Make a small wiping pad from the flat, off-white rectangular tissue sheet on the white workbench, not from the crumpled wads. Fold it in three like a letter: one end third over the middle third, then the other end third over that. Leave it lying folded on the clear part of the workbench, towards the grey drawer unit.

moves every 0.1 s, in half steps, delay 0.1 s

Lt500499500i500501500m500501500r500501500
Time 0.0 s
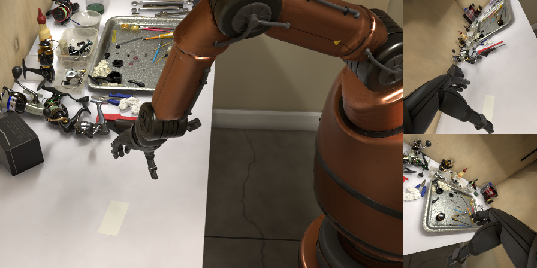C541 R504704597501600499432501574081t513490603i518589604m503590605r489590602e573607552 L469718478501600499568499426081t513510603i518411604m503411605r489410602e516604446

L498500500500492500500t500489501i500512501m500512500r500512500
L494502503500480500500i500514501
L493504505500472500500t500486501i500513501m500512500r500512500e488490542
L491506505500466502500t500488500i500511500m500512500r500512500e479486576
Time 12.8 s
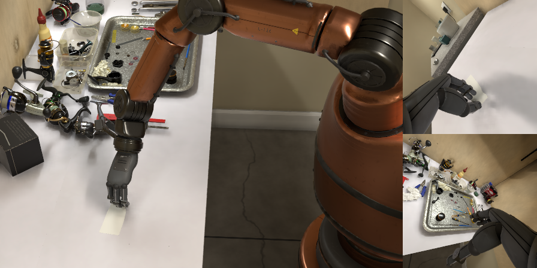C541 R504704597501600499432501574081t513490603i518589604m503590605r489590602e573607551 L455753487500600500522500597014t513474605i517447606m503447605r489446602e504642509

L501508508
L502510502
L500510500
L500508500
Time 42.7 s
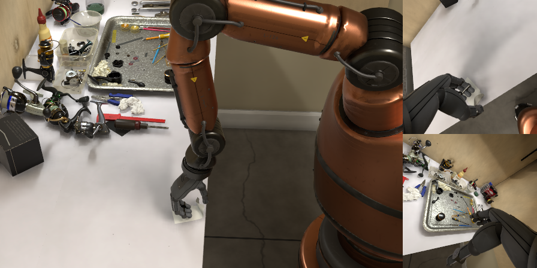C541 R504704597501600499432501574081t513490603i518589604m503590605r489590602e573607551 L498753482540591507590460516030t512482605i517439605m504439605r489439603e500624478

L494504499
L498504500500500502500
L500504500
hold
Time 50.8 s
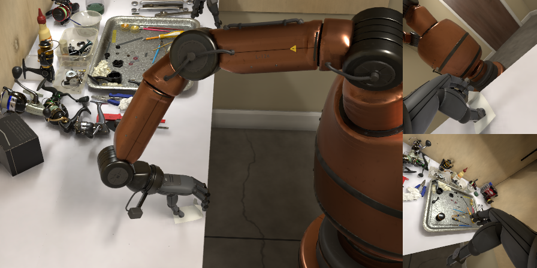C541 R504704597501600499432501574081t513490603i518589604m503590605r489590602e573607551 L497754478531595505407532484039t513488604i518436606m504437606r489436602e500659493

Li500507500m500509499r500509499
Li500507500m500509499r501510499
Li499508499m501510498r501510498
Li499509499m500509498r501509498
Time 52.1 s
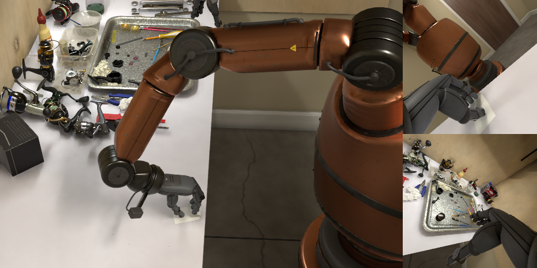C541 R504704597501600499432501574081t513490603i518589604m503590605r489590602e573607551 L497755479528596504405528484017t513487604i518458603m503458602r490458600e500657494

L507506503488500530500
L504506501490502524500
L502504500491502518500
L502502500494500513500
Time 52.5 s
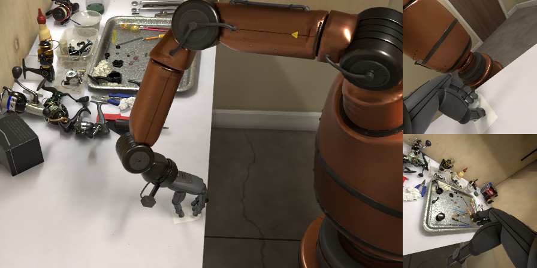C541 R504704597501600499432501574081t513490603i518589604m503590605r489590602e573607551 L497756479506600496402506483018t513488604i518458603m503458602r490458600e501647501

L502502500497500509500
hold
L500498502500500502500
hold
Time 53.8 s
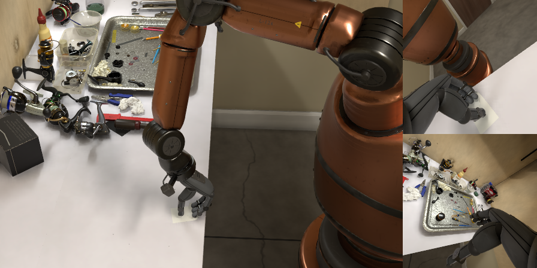C541 R504704597501600499432501574081t513490603i518589604m503590605r489590602e573607551 L498757479475596489405473485017t513489604i518459603m503458602r490458600e503636506

L502502500497502523500
hold
Lm500498501
Lm501497502
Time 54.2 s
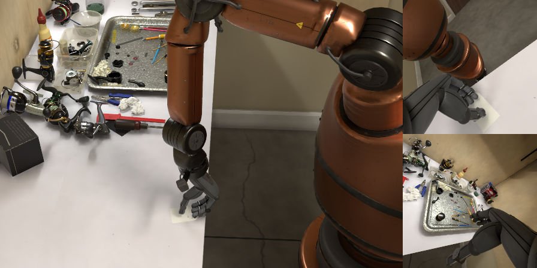C541 R504704597501600499432501574081t513490603i518589604m503590605r489590602e573607551 L498757479459590487410458487017t513489604i518459603m504459602r490458600e502631501

hold
L500502498m501496503
Lm500495503
L500502498500498498500m499494503
L498500498499492496500m498493503
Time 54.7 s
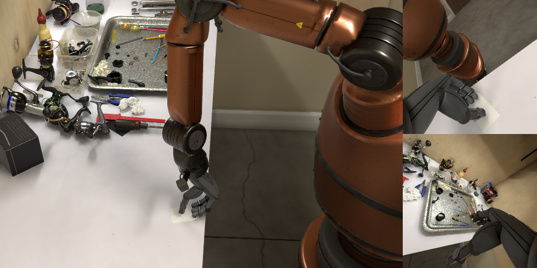C541 R504704597501600499432501574081t513490603i518589604m503590605r489590602e573607551 L498757479459590487410458487017t513489604i518459603m504459602r490458600e502631501

L496500501501484492500m498493503
L496500501504476489500m498496502
L496502501504472489500m500499500
L494502499505468491500m501501500
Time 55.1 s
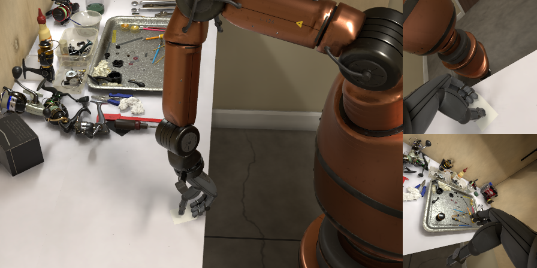C541 R504704597501600499432501574081t513490603i518589604m503590605r489590602e573607551 L497757479467593484411463474018t513489604i518459603m503457603r490458600e503632503

L492500501507464491500m501501500
L494498501507464491500
L494500499507464493500
L494500499507464493500
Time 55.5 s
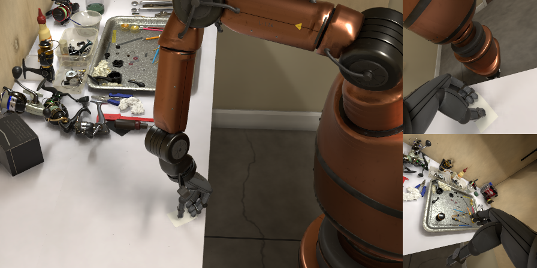C541 R504704597501600499432501574081t513490603i518589604m503590605r489590602e573607551 L496757479477595480418470450018t513489604i518459603m504458603r490458600e502634500

L494500499507464493500
L496500499505464495500
L496500501502464500500
L496500501500464500500
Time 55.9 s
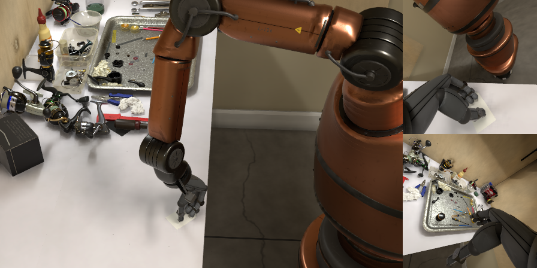C541 R504704597501600499432501574081t513490603i518589604m503590605r489590602e573607551 L495757479487597479434476429018t513489604i518459603m504458603r490458600e500636495

L496500501500464500500
L496500501502464502500
L496500501500462502500
L496500501500464500500
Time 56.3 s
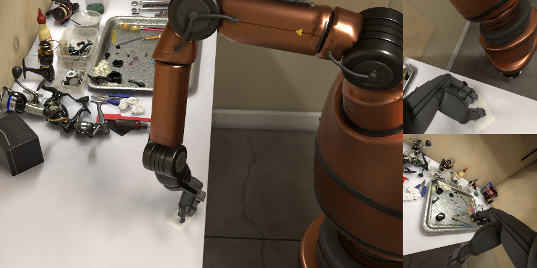C541 R504704597501600499432501574081t513490603i518589604m503590605r489590602e573607551 L494757479492597477456476414018t513489604i518459603m504458603r490458600e499635491

L496500501500464500500
L496502501500464500500
L496500501500464500500
L498500500500464500500
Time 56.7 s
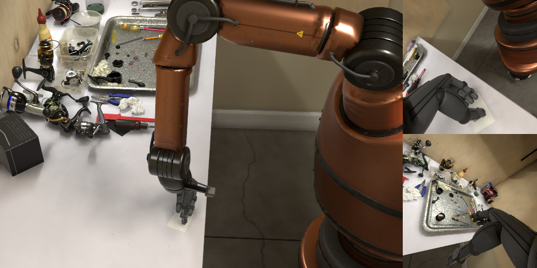C541 R504704597501600499432501574081t513490603i518589604m503590605r489590602e573607551 L494757479499597475481475405017t513489604i518460602m504458602r490458600e499634488

L498502500502464500500
L498502500502464502500
L498500500500464500500
L500500498500464500500
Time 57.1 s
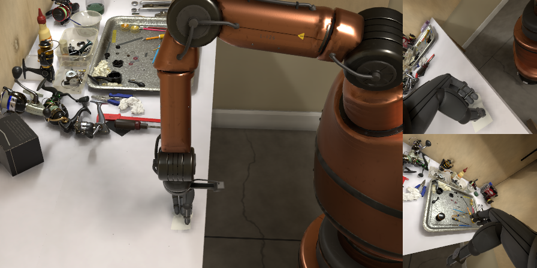C541 R504704597501600499432501574081t513490603i518589604m503590605r489590602e573607551 L493757479505597476508476403017t513489604i518460602m504459602r490458600e498633484

L500502500500464500500
L500500500500464500500
L500500500500464500500
L502500500500464500500
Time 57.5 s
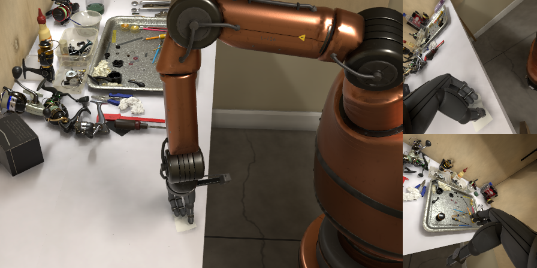C541 R504704597501600499432501574081t513490603i518589604m503590605r489590602e573607551 L493757479512597478533475409017t513489604i518460602m504459602r490458600e498632481

L502502500500464500500
L502500500500464502500
L502500500500464502500
L502502500500464500500
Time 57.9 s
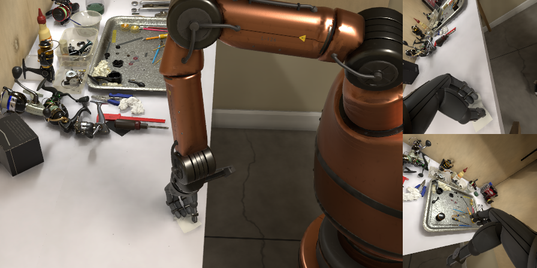C541 R504704597501600499432501574081t513490603i518589604m503590605r489590602e573607551 L494757479517597482557476421017t513489604i518460602m504458602r490458600e498631480

L502500500500462500500
L502500500500464500500
L502500502500464500500
L502500502500464500500
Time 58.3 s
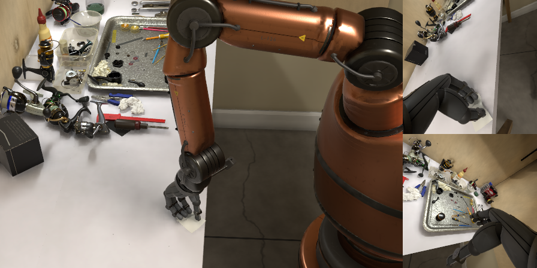C541 R504704597501600499432501574081t513490603i518589604m503590605r489590602e573607551 L494757479521597487576475440017t513489604i518460602m504458602r490458600e498631481

L502502500500464500500
L502500500500464500500
L504500499500464500500
L502500500500464500500
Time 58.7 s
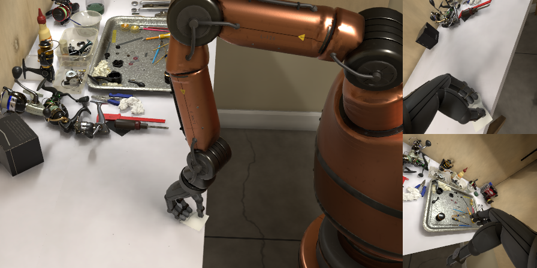C541 R504704597501600499432501574081t513490603i518589604m503590605r489590602e573607551 L494757480524597494590475463017t513489604i518460602m504458602r490458600e499631483

L502500500500464500500
L502500500500466500500
L502500500500470500500
L502500500500478500500
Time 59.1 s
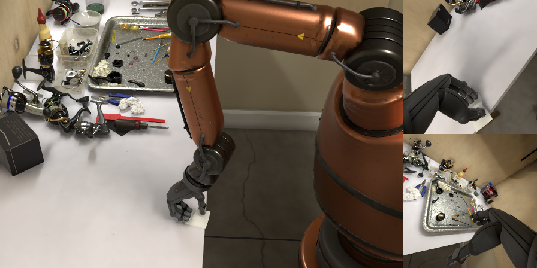C541 R504704597501600499432501574081t513490603i518589604m503590605r489590602e573607551 L495757480525597500596475487017t513489604i518459603m504458602r490458600e499631485

L502500500500484500500
L502500500
hold
hold
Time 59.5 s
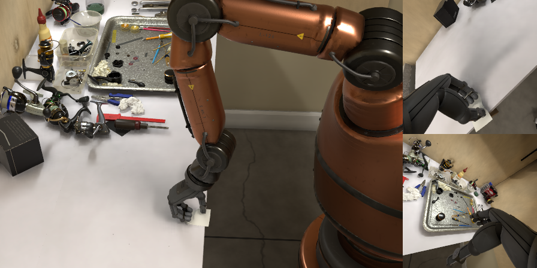C541 R504704597501600499432501574081t513490603i518589604m503590605r489590602e573607551 L495757480525597502597475497017t513489604i518459603m504458602r490458600e499631486

L502490500496500503500t500493500i500485503m500485503r499487502
L506480501493500507500t500495500i499477502m500476502r500482502
L508474499495502509500i499479502m500482502r500484502
L508474497499502508500i500490500r500490501
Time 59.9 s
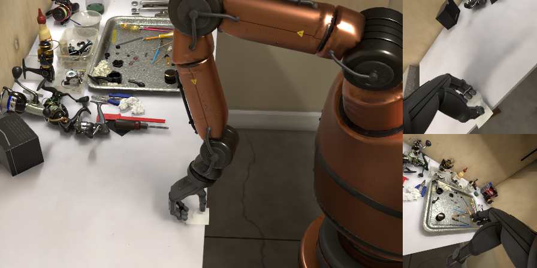C541 R504704597501600499432501574081t513490603i518589604m503590605r489590602e573607551 L496754480522598500598478497029t513484604i517443605m504442605r489444602e500630489

L509480493500500510500
L513488492500500512500
L515494494502500512500i500501500
L515498494502500510500
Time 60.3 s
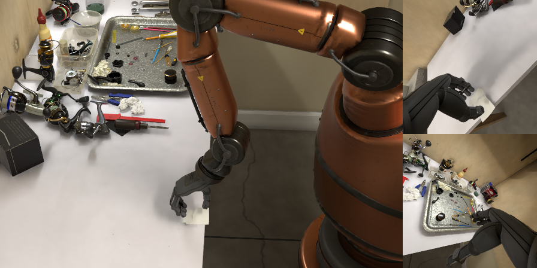C541 R504704597501600499432501574081t513490603i518589604m503590605r489590602e573607551 L498751478514599499599486497034t513484604i518437605m504438605r489438602e500628489

L515500494500500510500
L514502496500500510500
L514502498
L512502498
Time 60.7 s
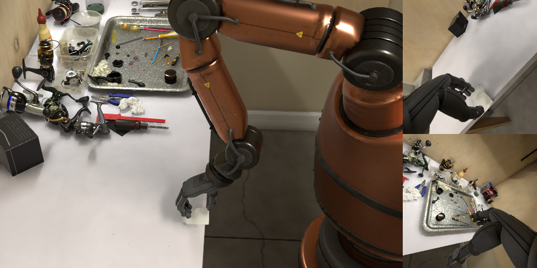C541 R504704597501600499432501574081t513490603i518589604m503590605r489590602e573607551 L500751477507600499600493497033t513484604i518438605m504438605r489438602e499632489

L510500498
L508500501
hold
hold
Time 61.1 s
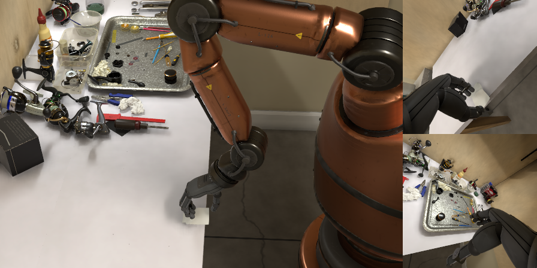C541 R504704597501600499432501574081t513490603i518589604m503590605r489590602e573607551 L502751477507600500600493497033t513484604i518438605m504438605r489438602e499634489

hold
L500506500
L500514500
L498516500
L498512500
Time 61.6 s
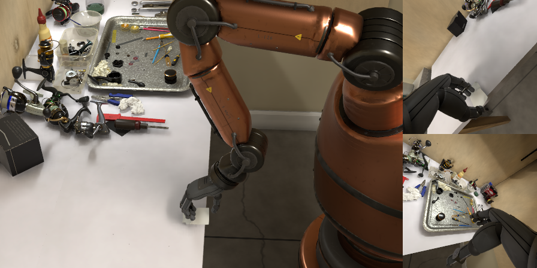C541 R504704597501600499432501574081t513490603i518589604m503590605r489590602e573607551 L502753477507600500600493497033t513484604i518438605m504438605r489438602e499635490

hold
hold
hold
L500502500
L500504500
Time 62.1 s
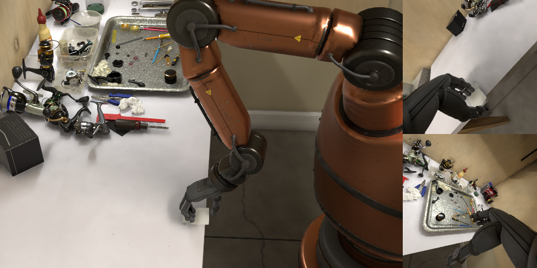C541 R504704597501600499432501574081t513490603i518589604m503590605r489590602e573607551 L502754477507600500600493497033t513484604i518438605m504438605r489438602e499637490

L500504500
L500504500
L500504500
L500504500
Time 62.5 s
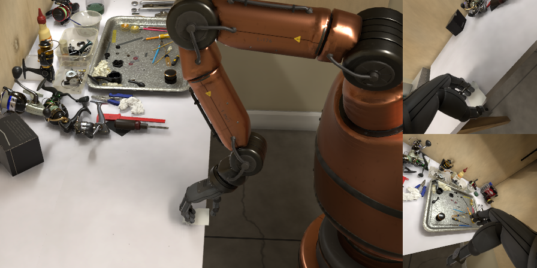C541 R504704597501600499432501574081t513490603i518589604m503590605r489590602e573607551 L502755478507600500600493497033t513484604i518438605m504438605r489438602e499638490

L500504500
L502504500
L500500500
L502498500
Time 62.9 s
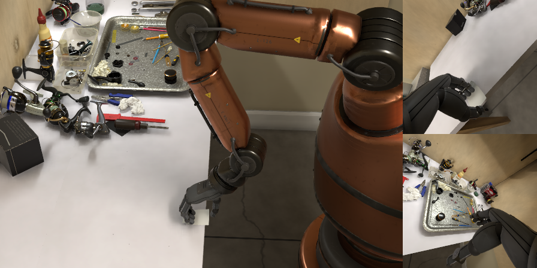C541 R504704597501600499432501574081t513490603i518589604m503590605r489590602e573607551 L502756478506600500600494497033t513484604i518439605m504438605r489438602e498639490

hold
hold
L500500500
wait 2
L502500500500500502500
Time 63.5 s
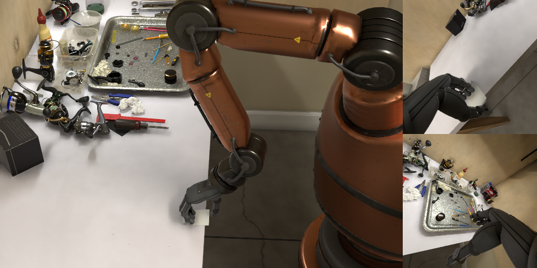C541 R504704597501600499432501574081t513490603i518589604m503590605r489590602e573607551 L502756478507600500600493497033t513484604i518438605m504438605r489438602e498639490

L504502499502500510500
L506504499501500520500
L508506499500500526500
L508506499500500526500
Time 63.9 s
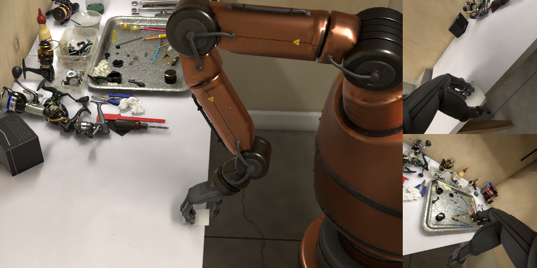C541 R504704597501600499432501574081t513490603i518589604m503590605r489590602e573607551 L502756477499600500600501497033t513484604i518438605m504438605r489438602e498643490

L508504499502500526500
L506504499502500526500m499501500
L506504501502500526500
L506504501502500524500
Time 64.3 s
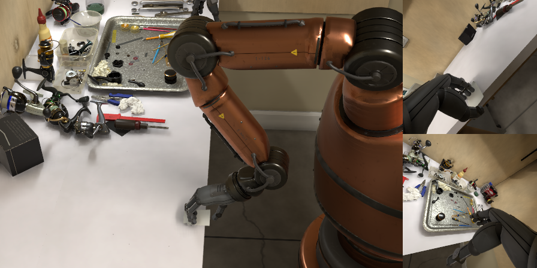C541 R504704597501600499432501574081t513490603i518589604m503590605r489590602e573607551 L503757477480598500598520497033t513484604i518438605m504438605r489438602e499655490

L504504499
L502502500m501500500
L500500500500500502500
hold
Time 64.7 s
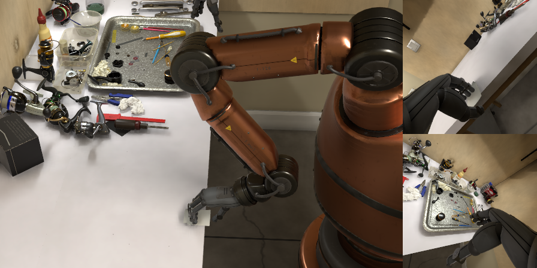C541 R504704597501600499432501574081t513490603i518589604m503590605r489590602e573607551 L504758477470595501595530497033t513484604i518438605m503438605r489438602e500662489

hold
Lt501494500
Lt501490500
hold
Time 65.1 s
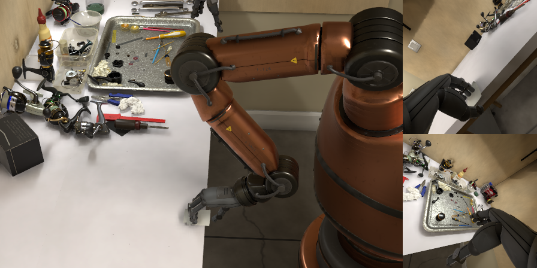C541 R504704597501600499432501574081t513490603i518589604m503590605r489590602e573607551 L504758477469595501595531497030t513481604i518438605m504438605r489438602e500662489

hold
hold
hold
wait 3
L500496500500500484500
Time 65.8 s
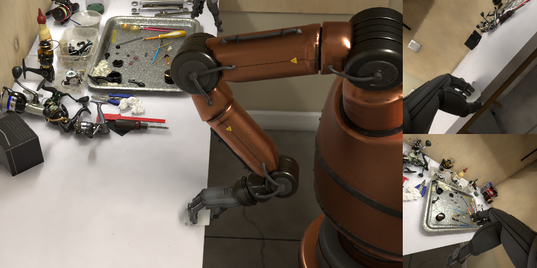C541 R504704597501600499432501574081t513490603i518589604m503590605r489590602e573607551 L504758477469595501595531497023t514474604i518438605m504438605r489438602e500662489

L498492500499500468500
L496490501498500462500
L496492501498500462500
L494492499498500462500
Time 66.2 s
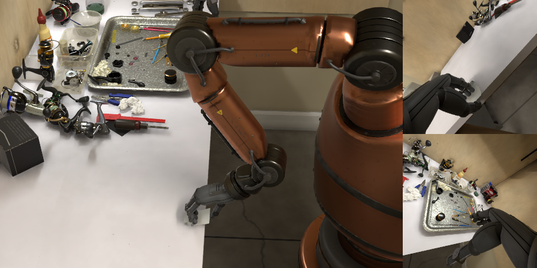C541 R504704597501600499432501574081t513490603i518589604m503590605r489590602e573607551 L504757477490600500599510497023t514474604i518438605m504438605r489438602e498651490

L494492499498500462500
L494492501498500464500
L494494501499500466500
L498496498499500478500
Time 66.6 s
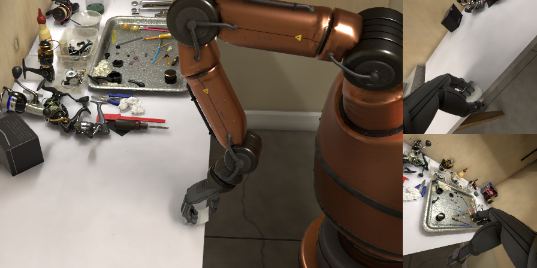C541 R504704597501600499432501574081t513490603i518589604m503590605r489590602e573607551 L503755478517598500598483497023t514474604i517438605m504438605r489438602e499635489

hold
L500498500500500498500
hold
hold
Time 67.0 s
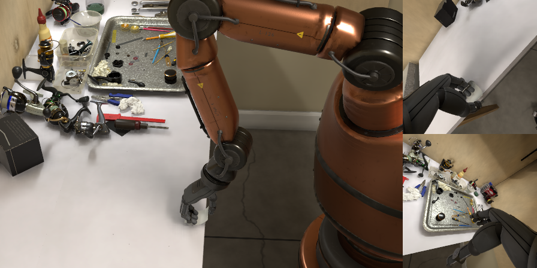C541 R504704597501600499432501574081t513490603i518589604m503590605r489590602e573607551 L503755477524597499597476497023t514474604i517438605m504438605r489438602e499631488

L502500500
L500500500500500498500t499502500i500504500m500505500r500506500
L496500501500500488500
L492498501499500478500i500504500r500506500
L488498500498500474500i500504500m500504500
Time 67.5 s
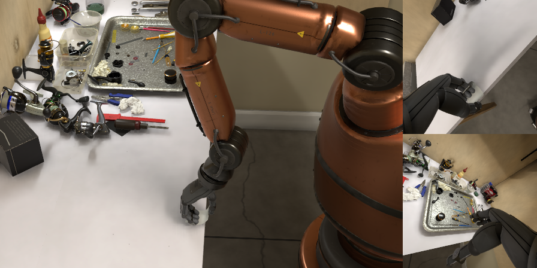C541 R504704597501600499432501574081t513490603i518589604m503590605r489590602e573607551 L503755478530595499595470497021t513476604i517442605m504442605r489443602e499630487

L488498500500500474500t500497499i500501500m499500500r500503500
L492498499499500482500t500494499i500501500m500501500r500503500
L496500499498500490500i500501500
L498500500
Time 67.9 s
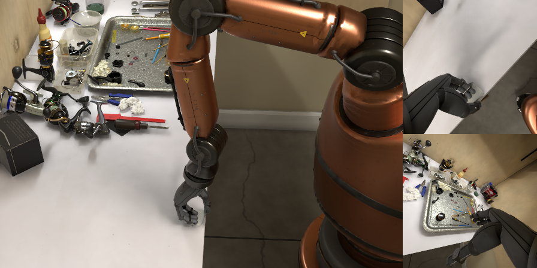C541 R504704597501600499432501574081t513490603i518589604m503590605r489590602e573607551 L501755477545589498589455497016t513472604i517444605m503444605r489446602e500626483

Lt500497500i500502500m500501500r500502500
Lm500501500
Lt500499500r500502500
Lt500501500m500501500r500502500
L502500500500500502500
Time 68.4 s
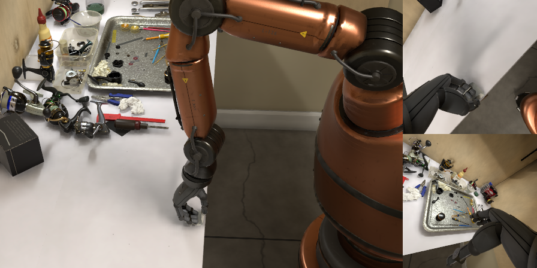C541 R504704597501600499432501574081t513490603i518589604m503590605r489590602e573607551 L501755477545589498589454497011t513469604i517446605m504445605r489449602e500626483

L502498500502500516500t500502500
L502494502503500530500i500499500
L502492500502500536500
L500492500502500538500t500501501
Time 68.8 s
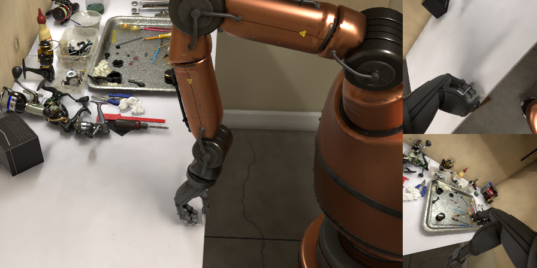C541 R504704597501600499432501574081t513490603i518589604m503590605r489590602e573607551 L501754478535594499593465497012t513471604i517446605m504446605r489450602e500627485

L498494498502500538500t500505501r500495500
L498494498502500536500
L496494499501500530500
L494496499501500522500
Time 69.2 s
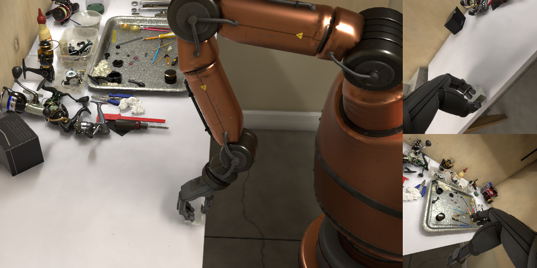C541 R504704597501600499432501574081t513490603i518589604m503590605r489590602e573607551 L499753477509600500600491497016t513474604i517445605m504446605r489447602e499634488

L490498500500500514500
L490498500499500508500
hold
hold
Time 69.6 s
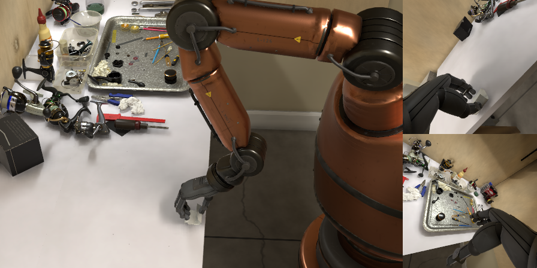C541 R504704597501600499432501574081t513490603i518589604m503590605r489590602e573607551 L497752477497600500600503497018t513476605i517445605m504446605r489445602e498638489

hold
L498500498501498504500
L494502499501498508500
L492502499501500508500
L492500501501500508500
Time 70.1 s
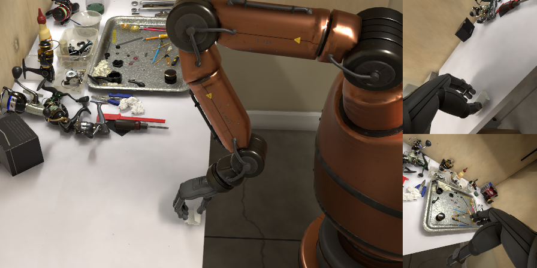C541 R504704597501600499432501574081t513490603i518589604m503590605r489590602e573607551 L496753477493600500600507497018t513476605i517445605m504446605r489445602e498639489

L490500502501500508500
L490500502501500506500
L488500500
L490500500
